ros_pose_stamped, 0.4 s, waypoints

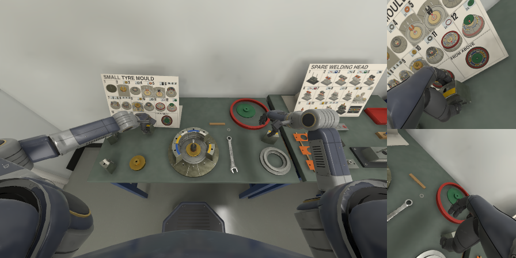R 470 -342 172, 0 0 -100, 98 18 0, 54, tips 15 12 124, 23 81 126, 6 81 125, -10 40 66, -21 39 59. L 539 262 75, 0 0 -100, -100 -3 0, 34, tips 15 -22 124, 24 -71 125, 6 -71 125, -10 -42 56, -22 -41 51. Base. Head 0 56. Camera 106 1 704, 56 0 -83, 0 -100 0
right_pose: {position: {x: 0.4700, y: -0.3420, z: 0.1719}, orientation: {x: -0.642, y: -0.767, z: 0.000, w: 0.000}}
right_gripper: {position: 0.0540}
right_thumb: {thumb_x: 0.0151, thumb_y: 0.0123, thumb_z: 0.1242}
right_index: {index_x: 0.0232, index_y: 0.0812, index_z: 0.1259}
right_middle: {middle_x: 0.0062, middle_y: 0.0814, middle_z: 0.1254}
right_ring: {ring_x: -0.0101, ring_y: 0.0402, ring_z: 0.0661}
right_little: {little_x: -0.0213, little_y: 0.0387, little_z: 0.0592}
left_pose: {position: {x: 0.5393, y: 0.2618, z: 0.0755}, orientation: {x: 0.717, y: -0.697, z: 0.001, w: 0.000}}
left_gripper: {position: 0.0338}
left_thumb: {thumb_x: 0.0151, thumb_y: -0.0224, thumb_z: 0.1239}
left_index: {index_x: 0.0236, index_y: -0.0711, index_z: 0.1254}
left_middle: {middle_x: 0.0065, middle_y: -0.0712, middle_z: 0.1255}
left_ring: {ring_x: -0.0099, ring_y: -0.0418, ring_z: 0.0564}
left_little: {little_x: -0.0217, little_y: -0.0412, little_z: 0.0510}
base: {forward: 0.0000, left: 0.0000, turn_left: 0.000}
head: {pan: 0.002, tilt: 0.972}

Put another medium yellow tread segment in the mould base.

right_pose: {position: {x: 0.4693, y: -0.3425, z: 0.1721}, orientation: {x: -0.642, y: -0.767, z: 0.000, w: 0.000}}
right_thumb: {thumb_x: 0.0149, thumb_y: 0.0125, thumb_z: 0.1242}
right_index: {index_x: 0.0230, index_y: 0.0815, index_z: 0.1259}
right_middle: {middle_x: 0.0065, middle_y: 0.0817, middle_z: 0.1247}
right_ring: {ring_x: -0.0102, ring_y: 0.0403, ring_z: 0.0656}
right_little: {little_x: -0.0210, little_y: 0.0387, little_z: 0.0593}
left_pose: {position: {x: 0.5393, y: 0.2609, z: 0.1422}, orientation: {x: 0.717, y: -0.697, z: 0.000, w: 0.001}}
left_gripper: {position: 0.0191}
left_thumb: {thumb_x: 0.0200, thumb_y: -0.0643, thumb_z: 0.1059}
left_index: {index_x: 0.0208, index_y: -0.0460, index_z: 0.1172}
left_middle: {middle_x: 0.0054, middle_y: -0.0480, middle_z: 0.1159}
left_ring: {ring_x: -0.0100, ring_y: -0.0431, ring_z: 0.0558}
left_little: {little_x: -0.0216, little_y: -0.0419, little_z: 0.0503}
